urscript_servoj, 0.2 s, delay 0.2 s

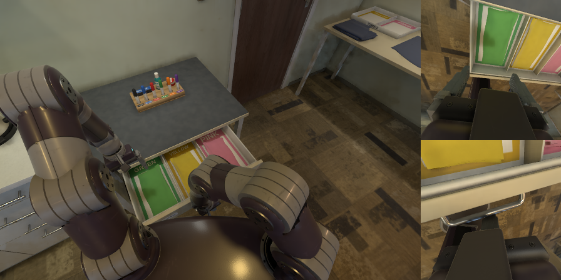R joints -51 41 75 58 -51 19 72, 273 -12 711, 13 -24 -96, 48 -83 27, 0. L joints 26 30 15 116 12 27 -7, 347 305 934, -7 -14 -99, 50 -86 9, 92. Torso joints 750. Base. Head 0 54. Camera 13 2 1616, 58 0 -81, 0 -100 0
servoj([-0.8951, 0.7211, 1.3044, 1.0146, -0.8935, 0.3299, 1.2566]) # right
rq_move(255) # right
servoj([0.4498, 0.5255, 0.2540, 2.0287, 0.2106, 0.4712, -0.1232]) # left
rq_move(6) # left
set_torso([0.750])
set_base([0.000, 0.000, 0.0000])
set_head([-0.0002, 0.9498])

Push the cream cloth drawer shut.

servoj([-0.8425, 0.8251, 1.1667, 0.9541, -0.8641, 0.3512, 1.1515]) # right
servoj([0.4493, 0.5263, 0.2528, 2.0270, 0.2095, 0.4743, -0.1217]) # left
set_base([0.000, 0.000, 0.0001])
